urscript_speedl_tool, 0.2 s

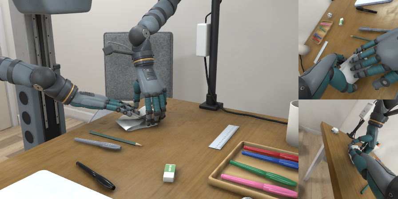R -134 354 850, 25 97 6, 93 -26 25, 28, tips 55 104 74, 27 143 97, 5 150 107, -18 145 97, -40 123 85. L -24 319 876, -14 96 23, -45 -27 85, 74, tips 15 -3 124, 21 -92 125, 4 -91 125, -12 -91 121, -28 -91 109. Camera 1085, 0 30 95, 100 2 0

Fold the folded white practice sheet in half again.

speedl(in_tool([0.000, 0.005, 0.002, 0.00, 0.00, 0.00]), a=5) # right
rq_move(180) # right
set_thumb([0.000, 0.000, 0.000]) # right
set_index([0.000, 0.000, 0.000]) # right
set_middle([0.000, 0.021, -0.021]) # right
set_ring([0.000, 0.000, 0.000]) # right
set_little([0.000, 0.000, 0.000]) # right
speedl(in_tool([0.000, 0.000, 0.000, 0.00, 0.00, 0.00]), a=5) # left
rq_move(54) # left
set_thumb([0.000, 0.000, 0.000]) # left
set_index([0.005, 0.004, 0.001]) # left
set_middle([0.000, 0.000, 0.000]) # left
set_ring([0.000, 0.000, 0.000]) # left
set_little([0.000, 0.000, 0.000]) # left
